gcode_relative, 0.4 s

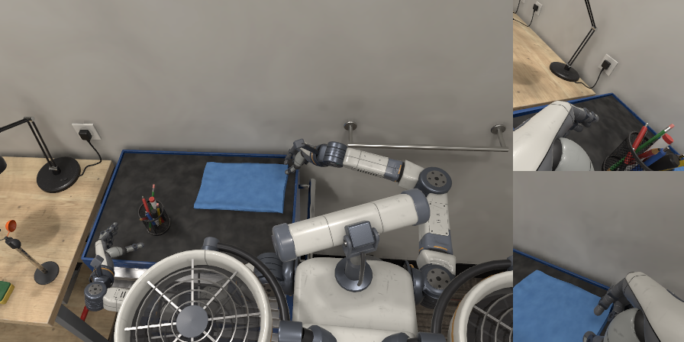R 477 177 152, -15 56 -81, 98 17 -6, 12, tips 16 28 124, 15 67 126, 6 43 75, -10 40 66, -21 39 59. L 228 657 96, 81 -46 -37, -50 -87 -1, 96, tips 15 12 123, 21 -105 125, 4 -106 125, -13 -105 122, -27 -100 104. Camera -349 87 1239, 59 14 -80, 11 -99 -9

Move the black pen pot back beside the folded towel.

T2 G91 G1 X24.6 Y-14.4 Z-12.7
